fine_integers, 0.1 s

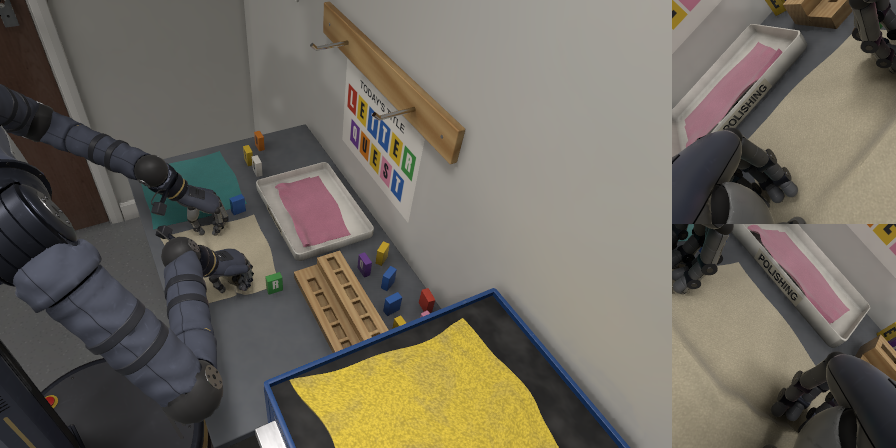R 397 -105 16, 0 0 -100, 100 9 0, 27, tips 15 25 125, 21 65 126, 4 70 126, -13 59 122, -27 58 109. L 445 71 15, 0 0 -100, -86 51 0, 19, tips 15 -28 125, 21 -60 125, 4 -63 125, -12 -60 122, -27 -61 109. Base. Camera 74 -828 1011, 46 52 -72, 77 -63 4
39741,-10538,1558,21151,23216,57,2715,1510,2512,12486,2105,6453,12617,387,7000,12568,-1262,5939,12188,-2743,5796,10948,44470,7135,1523,-15617,27254,-22,1856,1528,-2793,12455,2063,-6001,12538,450,-6299,12523,-1249,-6006,12164,-2747,-6053,10926,0,0,0

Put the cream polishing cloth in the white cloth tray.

39676,-10582,1413,21161,23231,-1,807,1510,3212,12386,2100,6427,12562,387,6400,12468,-1262,5339,12188,-2743,5196,10948,44494,7118,1504,-15611,27234,-57,944,1528,-3393,12454,2063,-5501,12538,450,-5799,12523,-1249,-5506,12164,-2747,-5553,10926,-1,0,-1
